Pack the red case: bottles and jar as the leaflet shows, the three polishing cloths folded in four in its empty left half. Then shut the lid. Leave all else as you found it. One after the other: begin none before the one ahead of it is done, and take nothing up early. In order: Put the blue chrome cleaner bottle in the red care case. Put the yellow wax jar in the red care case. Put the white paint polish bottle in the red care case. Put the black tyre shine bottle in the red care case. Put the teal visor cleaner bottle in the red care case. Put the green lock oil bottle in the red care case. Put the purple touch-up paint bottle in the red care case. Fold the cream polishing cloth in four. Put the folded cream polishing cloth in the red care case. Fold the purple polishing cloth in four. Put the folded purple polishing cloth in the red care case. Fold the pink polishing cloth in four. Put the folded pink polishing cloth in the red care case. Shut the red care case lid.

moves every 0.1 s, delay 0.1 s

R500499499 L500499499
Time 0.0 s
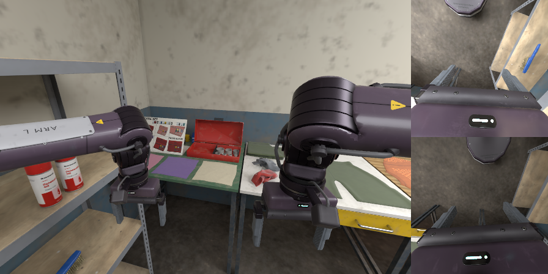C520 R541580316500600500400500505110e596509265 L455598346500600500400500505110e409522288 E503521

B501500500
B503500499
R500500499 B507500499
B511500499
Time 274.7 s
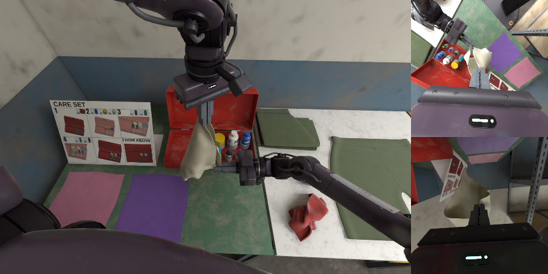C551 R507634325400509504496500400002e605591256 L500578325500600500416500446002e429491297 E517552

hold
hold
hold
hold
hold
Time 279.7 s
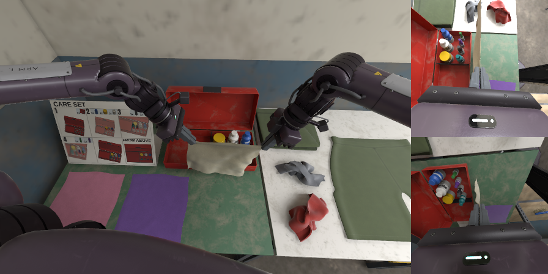C551 R548621337470595501497500400002e608544272 L491616339556583497493501400002e391538300 E517552

R504497500500500496500e493489505 L500505500499497499500e501505502
R504497500500501497500e494491504 L500503500e502502503
L500501499500499501500
hold
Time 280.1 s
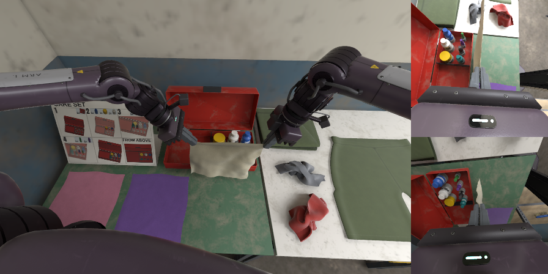C551 R549619338474597501497500400002e606539274 L491618340558581498496500400002e390540300 E517552

hold
L499499498500500501500
hold
hold
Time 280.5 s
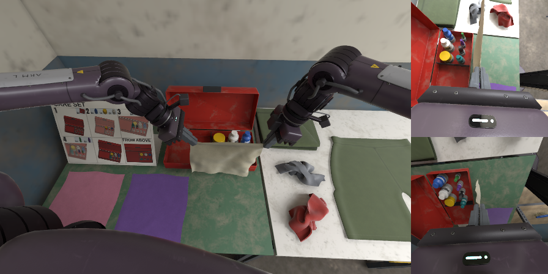C551 R549619338474597501497500400002e605539274 L491618340558581498497500400002e390540300 E517552

hold
hold
hold
hold
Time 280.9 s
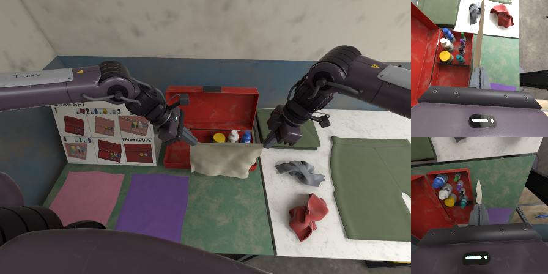C551 R549619338474597501497500400002e605539274 L491618339558581498497500400002e390541300 E517552

hold
hold
hold
hold
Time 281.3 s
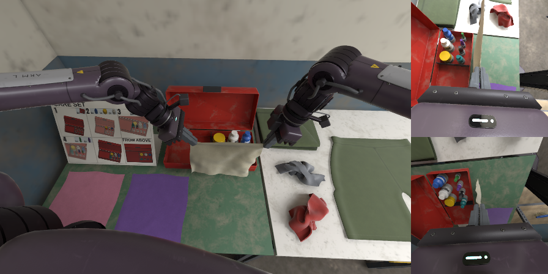C551 R549619338474597501497500400002e605539274 L491618339558581498497500400002e390541300 E517552

hold
hold
hold
hold
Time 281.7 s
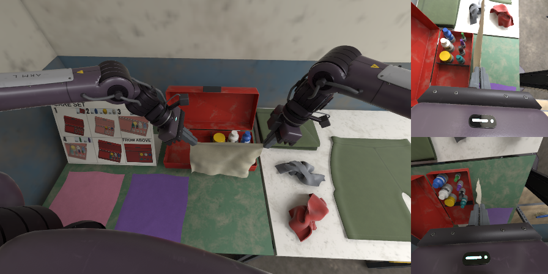C551 R549619338474597501497500400002e605539274 L491618339558581498497500400002e390541300 E517552

hold
R502503496 L499503498
R501507494 L499506496500501502500
R501511493 L499510494
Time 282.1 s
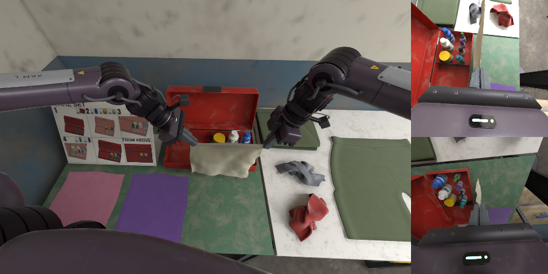C551 R549620337474597501497500400002e606539274 L491619339558582498497500400002e390541300 E517552

R502514492 L499512492
R502515489 L499514489
R501516486 L499516486
R501517482 L498516483
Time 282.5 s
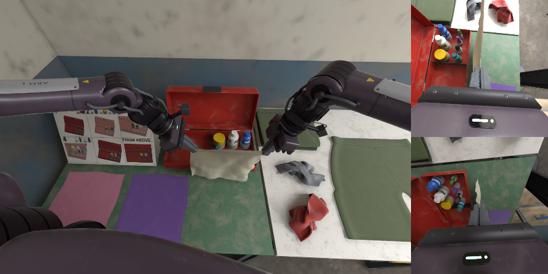C551 R549626334474597501497500400002e607542273 L491625336557582498496500400002e390542300 E517552

R501517479 L498516480
R501517477 L498517477
R501518476 L498518476
R500519475 L498519476
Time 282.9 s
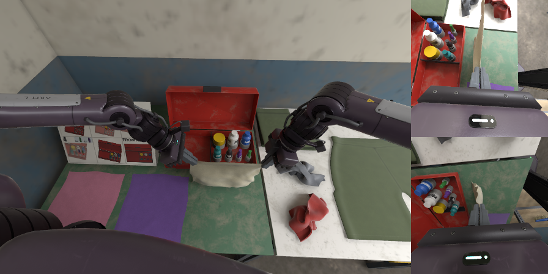C551 R549633327474597501497500400002e611546269 L491631329557582498496500400002e389545299 E517552

R501519475 L498519476
R501520475499500500500 L498519475
R500520475e504507496 L498519475e498514497
R500519475 L497519475
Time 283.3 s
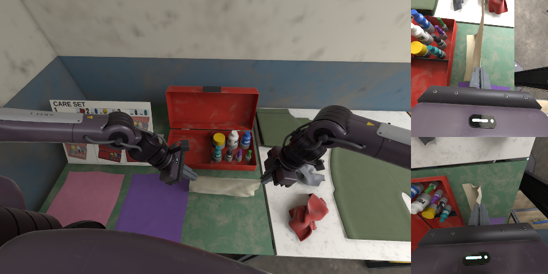C551 R549643315474597500497499400002e615551265 L491641318557582498496500400002e388548298 E517552

R500518476 L497518476
R501518476 L498517477
R501517477 L498517478e501511499
R501515479 L498516480
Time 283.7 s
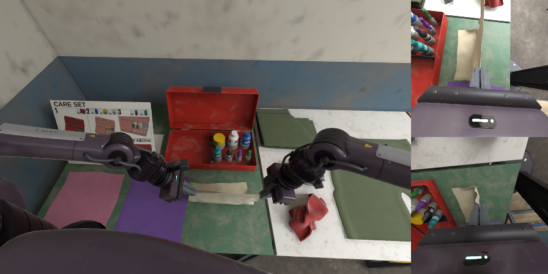C551 R548651306474597500497499400002e617554261 L490649308557582498496500400002e387553297 E517552

R501514482 L498514482
R500512484 L498512484
R500510486 L498510486
R501508488 L498508489e501506500
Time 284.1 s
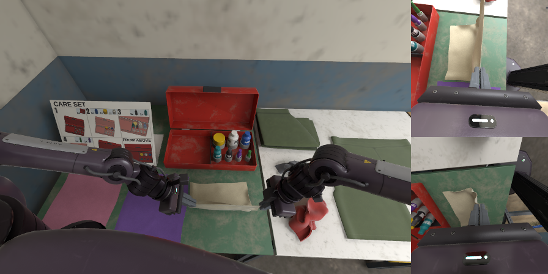C551 R548657299474597500497499400002e619558258 L490655301557582498496500400002e387557296 E517552

R501506491 L498505492e500506498
hold
L499501498
hold
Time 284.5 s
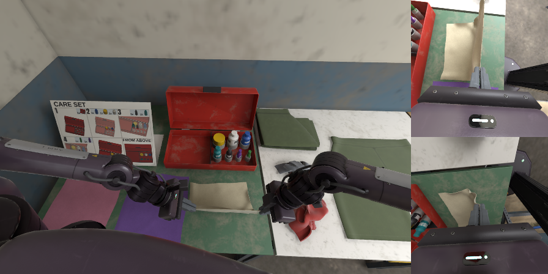C551 R548659297474597500497499400002e620559257 L490657299557582498496500400002e386559296 E517552

hold
hold
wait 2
R500500502 L498501503
R499501506501501500500 L497502507
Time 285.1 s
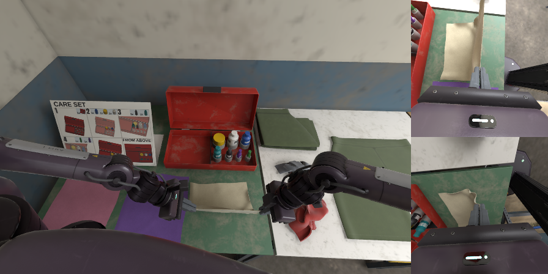C551 R548659297474597500497499400002e620559257 L490657299557582498496500400002e387559296 E517552

R498503510 L497503511
R498504513 L497504514500500500500
R497505516 L496506518
R496506518 L496507520
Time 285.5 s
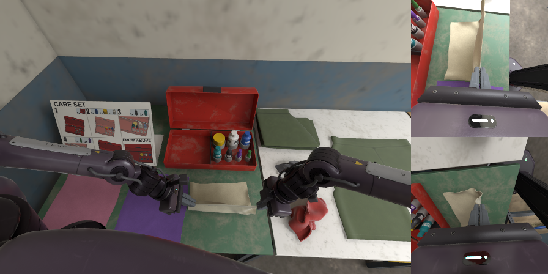C551 R547660302474597501496500400002e618560260 L489659304558582498497500400002e387559297 E517552

R495508520 L495508521
R495509521e486502518 L495510522
R496511521e485505517 L496514522
R496514521e485508515 L497516521
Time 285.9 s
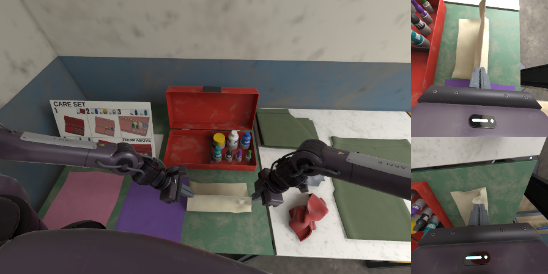C551 R545664311474597501496500400002e613561266 L487663314557582498497500400002e389560299 E517552

R496517520 L497518519
R497518519 L497520518
R497519517 L497521517
R498519515 L498521516
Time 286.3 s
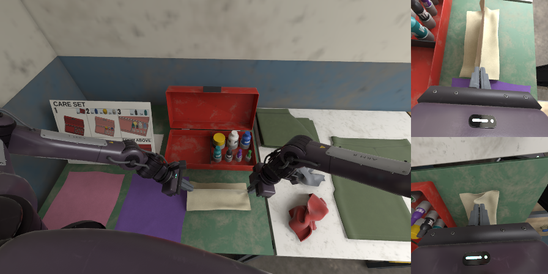C551 R543672320474597501496500400002e606565272 L486672323557582498497500400002e393563303 E517552

R498518513 L499519514
R498517511 L499518512
R499515509 L499515511
R500513508 L499513509
